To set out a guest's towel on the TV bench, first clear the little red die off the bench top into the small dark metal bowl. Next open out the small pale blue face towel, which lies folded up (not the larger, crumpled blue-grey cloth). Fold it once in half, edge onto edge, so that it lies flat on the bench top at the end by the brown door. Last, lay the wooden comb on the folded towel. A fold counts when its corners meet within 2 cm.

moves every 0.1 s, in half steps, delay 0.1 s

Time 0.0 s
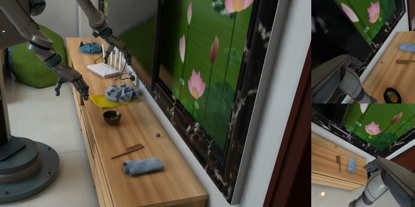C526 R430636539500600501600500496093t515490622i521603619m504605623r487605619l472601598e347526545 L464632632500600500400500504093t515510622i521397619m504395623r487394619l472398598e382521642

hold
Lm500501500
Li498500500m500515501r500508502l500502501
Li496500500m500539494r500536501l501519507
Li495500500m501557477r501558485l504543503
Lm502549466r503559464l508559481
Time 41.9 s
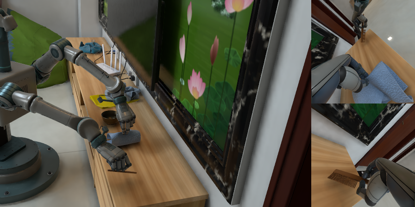C526 R483701506526595484583469453000t518536604i519558605m507532570r492529564l483530557e367646543 L480704583512599507454499589001t515462623i523447620m507446624r492471564l483469556e395627639

L513538475e515532479
L511534479
L508528483
L507524489e517518504
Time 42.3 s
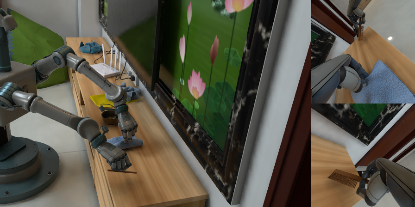C526 R483701506527595485583469453000t518536604i519558605m507532570r492529564l483530557e367646543 L483711578512599507454499589001t515462623i523447620m507446624r492471564l483469556e398633635

L505514492
hold
R500498500
Rt499503497i501492495
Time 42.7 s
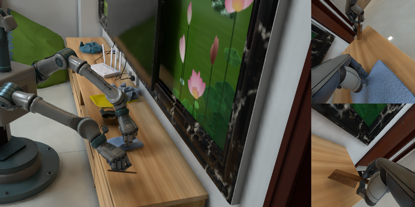C526 R483701506527595485583469453000t518536604i519558605m507532570r492529564l483530557e367646543 L483713577513599507454499589001t515462623i523447620m507446624r492471564l483469556e399635636

Li498509497
Lt502485494i499504499m498506496r500500502l501500503
Lt501499497i500494501m499495498r500501506l501501507
Lt500509499i500487502m499488499r499499509l499499509
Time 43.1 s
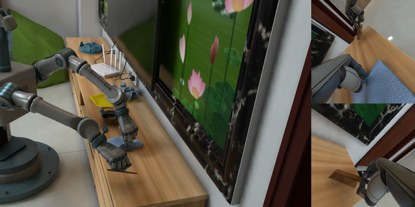C526 R483701506527595485583469453000t518536604i519558605m507532570r492529564l483530557e367646543 L483713577513599507454499589002t515462622i523446621m506444623r492472567l483469559e399635636

Lt500511499i500486502m500488500l499498511
Lr500499504
Lt500504500i500497500r500499503l500500504
Lr500499502l500500503
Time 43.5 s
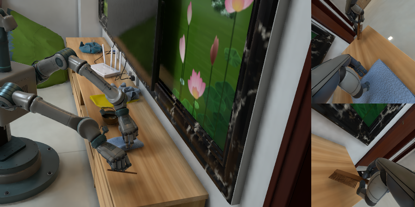C526 R483701506527595485583469453000t518536604i519558605m507532570r492529564l483530557e367646543 L483713577513599507454499589025t515473622i523433623m506433623r492470576l482468569e399635636

Lr500499502
Lt500499500
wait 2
L498484501498500501500t500506500i500494500m500494500
L498468504
L493458519496500505500m500496500
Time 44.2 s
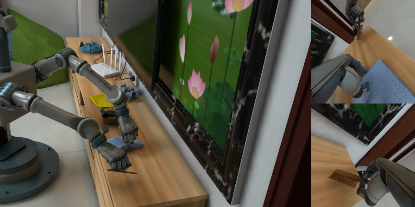C526 R483701506526595485583469453000t518536604i519558605m507532570r492529564l483530557e367646543 L483711577512599507454500589031t515475622i523430623m506429623r492469578l482468570e399633637

L484458538495500508500
L471468563495500510500
L461482581493500511500
L460494584495500510500
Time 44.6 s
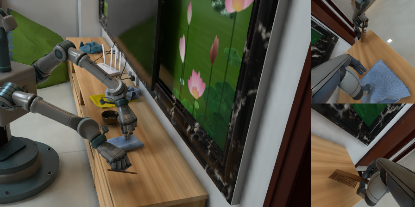C526 R483701506527595485583469453000t518536604i519558605m507532570r492529564l483530557e367646543 L478703588507600503454500589036t515478622i523427623m506427623r492469578l482468570e396622648

L465502572496500509500
L474504552498500508500
L482504535499500506500e492488521
L492502517
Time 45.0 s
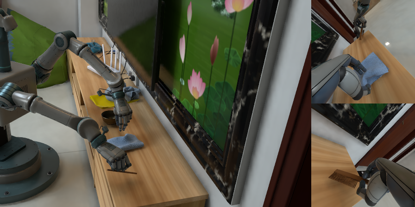C526 R483701506527595485583469453000t518536604i519558605m507532570r492529564l483530557e367646543 L471703601501600499454501589036t515478622i523427623m506427623r492469578l482468570e394616658

hold
hold
hold
L507510484494496499500t501498500i500502500m500501500
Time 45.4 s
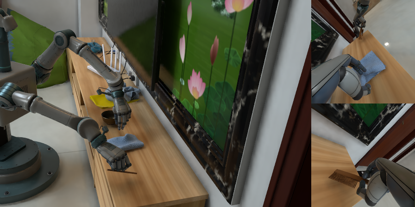C526 R483701506527595485583469453000t518536604i519558605m507532570r492529564l483530557e367646543 L470703603500600500454500589036t515478622i523427623m506427623r492469578l482468570e394616658

L513522471490494495500t501492499i500505500m500504499r500500498l501500499
L513528471489494493500t500498500i500502500m500502500r500500499l501499500
L508524476491494494500t501492498i500505499m500505499r500500498l501500499
L507524484495496496500t500499500i500502500m500501500r499500500l500500501
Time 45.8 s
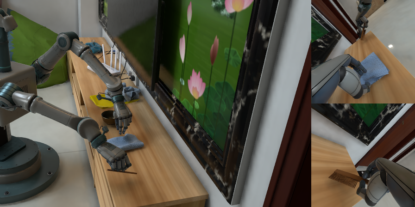C526 R483701506527595485583469453000t518536604i519558605m507532570r492529564l483530557e367646543 L473709596504600492450509586027t515473621i523431623m506430622r492469577l482468570e398619659

L504524491t500493498i500505499m500503499r500501498l500500499
Rt499503498i502492494 L502524496t500501501i500499500m500501500r500500501l500499501
L503520498t499504502m500499501
L502512499i500497501
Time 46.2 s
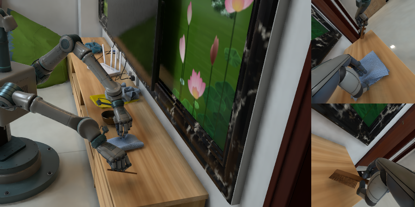C526 R483701506527595485583469453000t518535605i519557604m507532570r492529564l483530557e367646543 L473714595505600492450510586024t515471621i523433623m506432622r492469578l482468570e401622659

L500504500
Lt500501500
hold
hold
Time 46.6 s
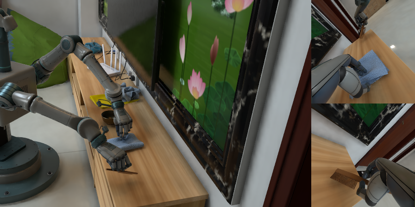C526 R483701506527595485583469453000t518535605i520557603m507532570r492529564l483530557e367646543 L473714595505600491450510586028t515474622i523431623m506431623r492469578l482467570e401623660

Lt500494500i500508499m500505500
Rt499505496i501494497
Lt500495500m500505500
Lt500495500i500503500m500505500
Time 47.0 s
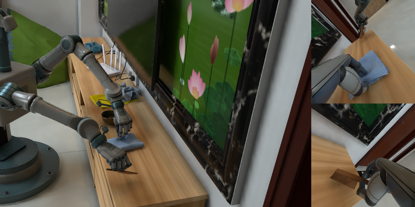C526 R483701506527595485583469453000t517535605i520557603m507532570r492529564l483530557e367646543 L473714595505600491450510586016t515468622i523439622m506436623r492469578l482467570e401623660

Lt500495500m500505500
Li500502500m500506500
Lt500495500i500503500m500506500
Lt500495500i500504499m500506500
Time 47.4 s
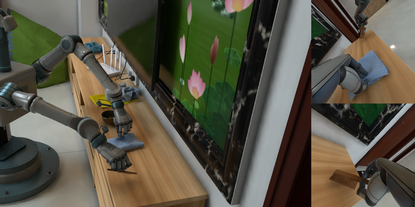C526 R483701506527595485583469453000t517535605i520557604m507532570r492529564l483530557e367646543 L473714595505600491450510586006t515463622i523441622m506443623r492469578l482467570e401623660

Lt500495500i500504499m500506500
Lt500494499i500504499m500507499
Lt500493499m500508499
Lt500497499i500504499
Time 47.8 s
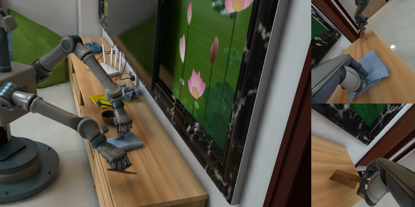C526 R483701506527595485583469453000t517535605i520557604m507532570r492529564l483530557e367646543 L473714595505600491450510586003t515462623i524443622m507446625r492469578l482467570e401623660

Li500505499m499504498
Li500505498
Li500505498
Rt500505495i500494497 Li499505498
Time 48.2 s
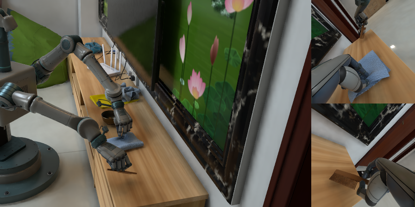C526 R483701506527595485583469453000t517535605i520557604m507532570r492529564l483530557e367646543 L473714595505600491450510586002t515464624i525447620m506447624r492469578l482467570e401623660

Li499504499
Lt501492497i499501500m500505498
Lt501484494i498504499m499508496r500501497l501501498
Lt502478491i497507497m499512494r500501496l501501496
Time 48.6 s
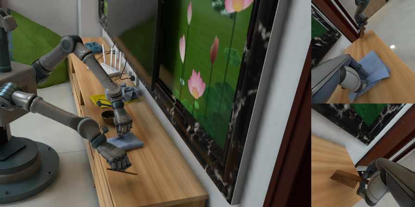C526 R483701506527595485583469453000t518536605i519558604m507532570r492529564l483530557e367646543 L473714595505600491450510586001t515463623i524448620m506447624r492469578l482468570e401623660

Lt503476490i497509497m499512494r500501496l502501496
Lr500501496l502500496
Lr500501496l502500496
Lm496512494r500501496l501501496
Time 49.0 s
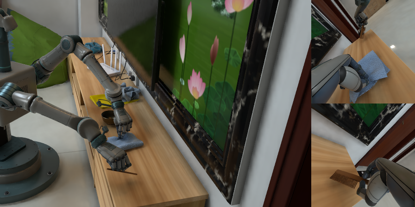C526 R483701506527595485583469453000t518536605i519558604m507532570r492529564l483530557e367646543 L473714595505600491450510586000t515462623i522453619m509448624r492470573l483468564e401623660

Lr500501496l501501496
Lr500501496l500501496
Lr500501496
Lr500501496l500500498
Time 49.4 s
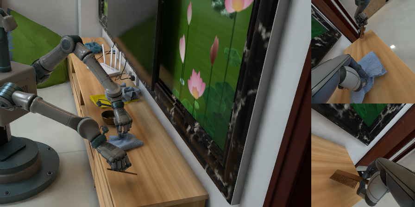C526 R483701506527595485583469453000t518536605i519558604m507532570r492529564l483530557e367646543 L473714595505600491450510586000t515458622i522452619m502450623r492472568l483470559e401623660

L501494497r500500496l500499498
L502482496
L505472492
L504466491r500499498
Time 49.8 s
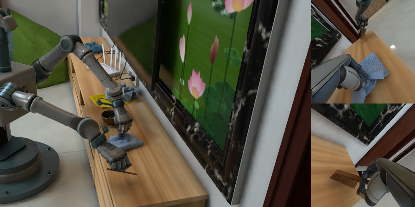C526 R483701506527595485583469453000t518536605i519558604m507532570r492529564l483530557e367646543 L474711594505600491450510586000t515457622i522451619m503454621r492472565l483469556e400621658

L504468491r500499498
L503474493r500499498
L502482496497500499500
L502492499t503484493i499505498m502502498
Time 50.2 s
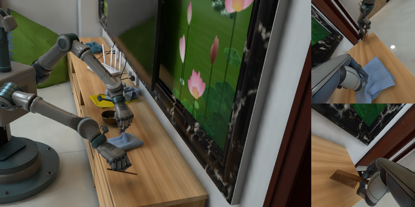C526 R483701506527595485583469453000t518536605i519558604m507532570r492529564l483530557e367646543 L475705592505599491450511586000t515457622i522451619m503454621r492471564l483469556e398620657

L502500499500500500500l501500501
Lt502487494i499504498m502502498
L500500500t500496498i501499500m501499500r500501497l500500499
Lt499498499i501498501m500498501r499500500l500500503
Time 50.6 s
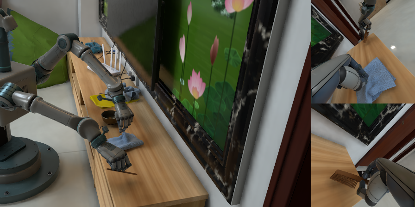C526 R483701506527595485583469453000t518536605i519558604m507532570r492529564l483530557e367646543 L475705592505599491450511586000t516457622i523450620m506452622r492471564l483469556e398620657

Lr499499504l500500506
Lr499499506l500500508
Lr500499504
Lr500500502
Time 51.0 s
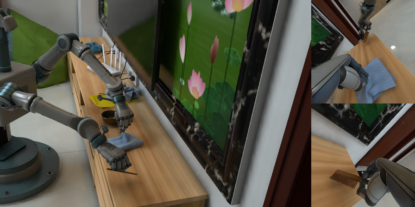C526 R483701506527595485583469453000t518536605i519558604m507532570r492529564l483530557e367646543 L475705592505599491450511586000t516457622i524448620m506450622r492470571l482469563e398620657

Ll501500502
hold
hold
Li500501500
hold
hold
Ll500500501
Ll500500502
Lr500499500
Ll501499502
hold
Li499502500
Lr500501499
hold
hold
Ll501500500
Lr500500498
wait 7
L497502507501500502500t499499499i500499500m500498500
L496504512504500502500t499508500i501491502m501489501r499500502l500499502
